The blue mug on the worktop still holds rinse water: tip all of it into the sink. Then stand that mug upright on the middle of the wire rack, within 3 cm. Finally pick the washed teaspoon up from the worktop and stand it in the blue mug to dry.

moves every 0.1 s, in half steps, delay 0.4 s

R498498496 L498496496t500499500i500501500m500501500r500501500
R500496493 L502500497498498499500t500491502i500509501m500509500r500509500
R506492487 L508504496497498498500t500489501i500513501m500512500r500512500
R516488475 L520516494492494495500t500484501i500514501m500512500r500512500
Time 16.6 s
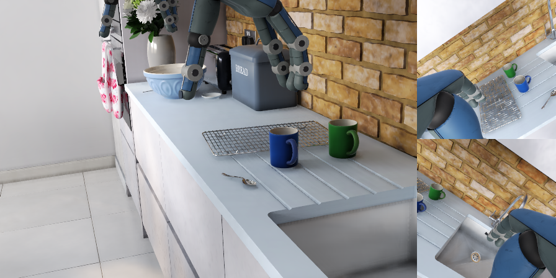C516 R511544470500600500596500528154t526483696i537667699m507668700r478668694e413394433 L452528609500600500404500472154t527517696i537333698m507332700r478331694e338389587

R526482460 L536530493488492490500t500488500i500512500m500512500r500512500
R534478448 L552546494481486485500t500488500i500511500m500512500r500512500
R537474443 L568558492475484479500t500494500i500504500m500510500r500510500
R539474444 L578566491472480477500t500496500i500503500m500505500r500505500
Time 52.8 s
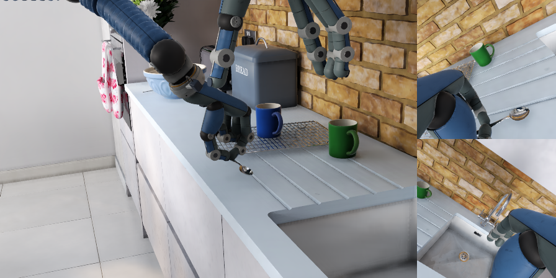C516 R523536453500600500596500528154t526483696i537667698m507668700r478668694e417392416 L507612567500600500417499444000t530439676i534416678m511429609r482433597e407495619

L530424568528510509500
L534416575531512511500
L535412578532512509500
L535412581534512510500e518458473
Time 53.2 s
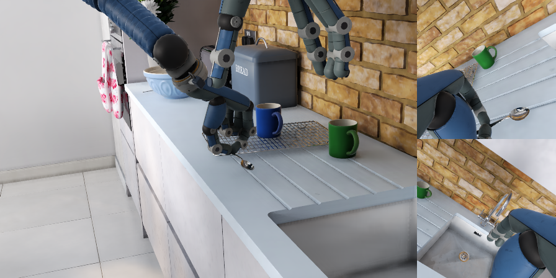C516 R524536453500600500596500528154t526483696i537667698m507668700r478668694e417392416 L509608571498600506416501446000t530439676i534416678m511429609r482433597e408492618

L535414581534512510500e518466473
L536418584536514511500e519472472
L537422586537514510500
L539430590537514510500
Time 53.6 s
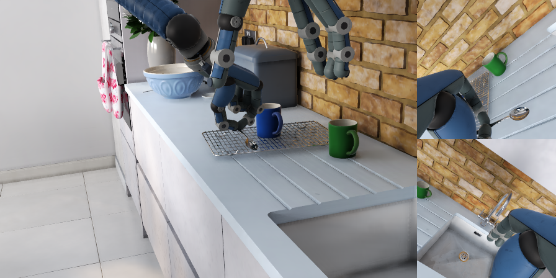C516 R523536453500600500596500528154t526483696i537667698m507668700r478668694e417392416 L515595585493597523412505453000t530439676i534416678m511429609r482433597e410481615

L539438590539516509500
L540448596541516510500
L540458596541516510500
L542468597541516510500e525522469
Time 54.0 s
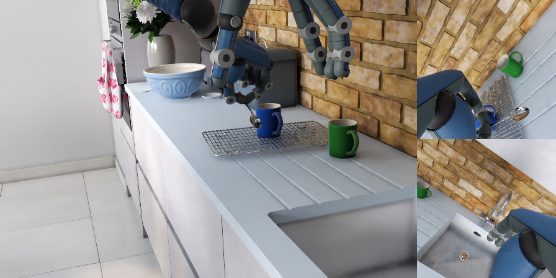C516 R523536453500600500596500528154t526483696i537667698m507668700r478668694e417392416 L522580601489589543408507461000t530439676i534416678m511429609r482433597e411474612

L539476597539516509500
L539486597541518508500
L535496595541518508500
L532502583536516507500
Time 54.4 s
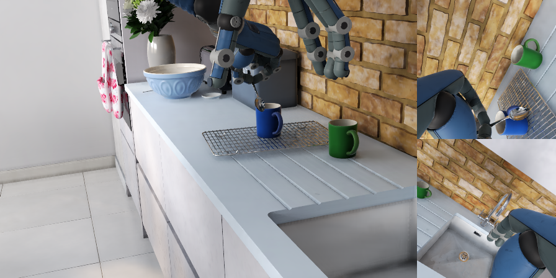C516 R523536453500600500596500528154t526483696i537667698m507668700r478668694e417392416 L529570619487576564404508472000t530439676i534416678m511429609r482433597e414470607

L527504568530514505500
L517504550522512503500
L511504531513510502500
L503502514507506500500
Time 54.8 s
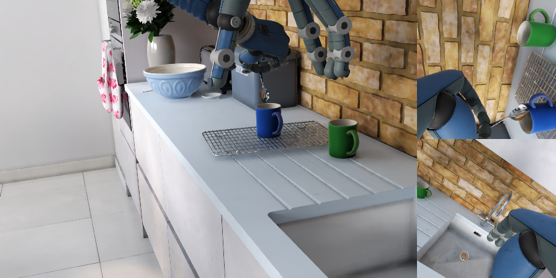C516 R523536453500600500596500528154t526483696i537667698m507668700r478668694e417392416 L537567638489558581402506482000t530439676i534416678m511429609r482433597e418474603

hold
hold
L497498498
hold
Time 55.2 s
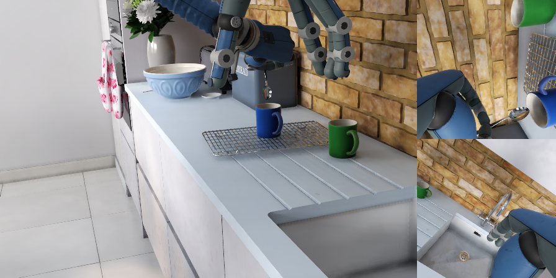C516 R524536453500600500596500528154t526483696i537667698m507668700r478668694e417392416 L541567649492545589401504489000t530439676i534416678m511429609r482433597e420478601

hold
L497506498498500499500
L497518498
L496542495497500498500
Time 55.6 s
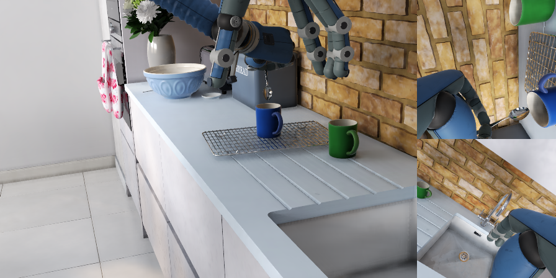C516 R523536453500600500596500528154t526483696i537667698m507668700r478668694e417392416 L542567649493544590401504490000t530439676i534416678m511429609r482433597e420478601

L497564493e515570481
L498580489
L497586486500502500500
L497580486
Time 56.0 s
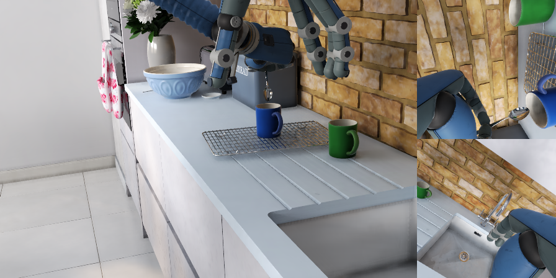C516 R523536453500600500596500528154t526483696i537667698m507668700r478668694e417392416 L542569649493545589401504490000t530439676i534416678m511429609r482433597e420479601

L498566489
L496548495
L495532497
L495516497
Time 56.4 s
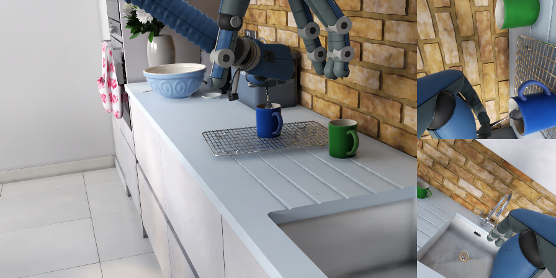C516 R524536453500600500596500528154t526483696i537667698m507668700r478668694e417392416 L542582648492546588401504489000t530439676i534416678m511429609r482433597e422489599

hold
hold
hold
hold
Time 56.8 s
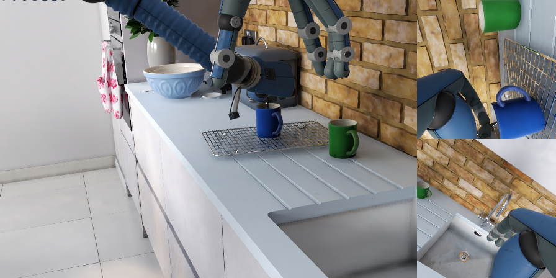C516 R523536453500600500596500528154t526483696i537667698m507668700r478668694e417392416 L542592647493545589401504490000t530439676i534416678m511429609r482433597e423496595

hold
hold
L497494498
hold
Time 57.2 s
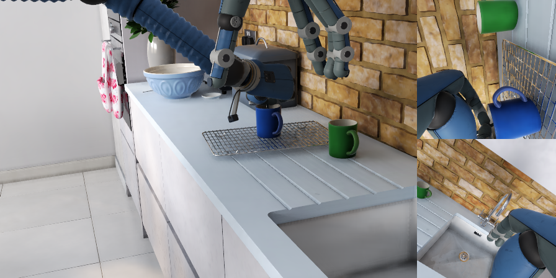C516 R523536453500600500596500528154t526483696i537667698m507668700r478668694e417392416 L542594647493546589401505490000t530439676i534416678m511429609r482433597e423497595

hold
Lt499499500i500501500
Lt501500500i500501500
Lt500502500i500498500
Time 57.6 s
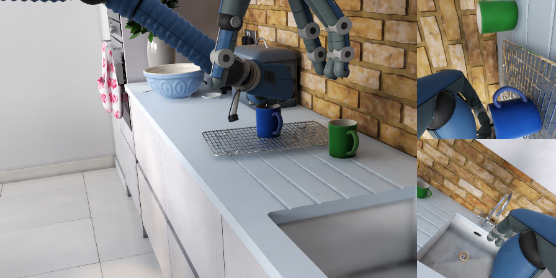C516 R523536453500600500596500528154t526483696i537667698m507668700r478668694e417392416 L542594647494546589401505490000t530439676i534416678m511429609r482433597e423497595

L496494499t500506500i499491500m500500503r500501502
Lt500514501i498483500r500502506
Lt500520502i497478500m499498505r500502507
Lt500514501m500500503r500501506
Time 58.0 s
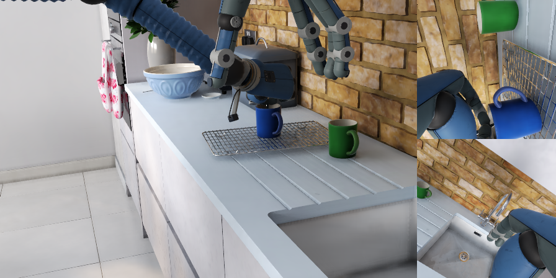C516 R523536453500600500596500528154t526483696i537667698m507668700r478668694e417392416 L542594647494546589401505490000t530439676i534416678m511429609r482433597e423497595

Lm500500504r500500504
Lm500500503
L495496497t500499499m500501505
Lt500499499r500500501
